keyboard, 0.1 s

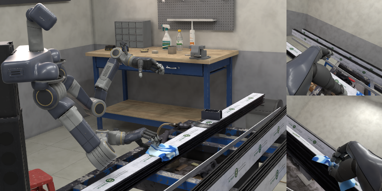R 22 674 1817, 77 64 -7, 64 -77 -6, 13, tips 17 35 122, 21 61 124, 4 66 124, -12 64 122, -28 66 109. L 24 394 2102, 31 50 -81, -95 18 -25, 96, tips 15 12 123, 21 -106 124, 4 -106 125, -13 -107 122, -28 -104 102. Camera 1520, -1 24 97, 100 4 0

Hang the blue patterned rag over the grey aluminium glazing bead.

R> a1 r1 w1 x13 thumb 0 1 -1 index 0 0 -1 ring 0 -2 0 little 0 -1 0
